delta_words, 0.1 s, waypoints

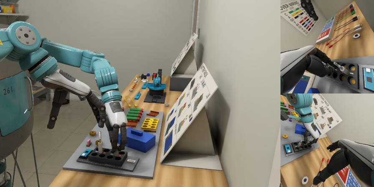R -151 245 568, 0 100 0, 98 0 21, 96, tips 15 -12 123, 24 105 124, 6 106 125. L -67 376 694, 1 100 -7, -49 7 87, 4, tips 15 -36 124, 24 -54 125, 6 -56 125. Camera 442, 1 28 96, 100 -2 0

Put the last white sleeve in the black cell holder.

R down 1 away 3 tipaway 0t500505501i500492501m500494500 L down 1 close 3t501497500i499502500m500501500
